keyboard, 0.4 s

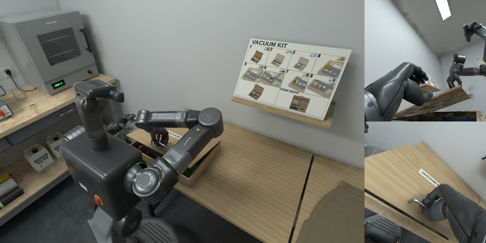R -173 736 784, -10 98 -15, 56 18 81, 0, tips 12 42 123, 22 50 125, 5 50 123, -13 47 122, -31 54 111. L -358 745 977, 81 0 -58, -18 95 -26, 31, tips 15 -24 124, 21 -70 125, 4 -69 125, -12 -70 121, -27 -73 109. Base. Camera 903, -3 60 80, 100 6 0

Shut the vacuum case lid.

R> a2 f10 s3 index 0 2 1 little 1 0 -1
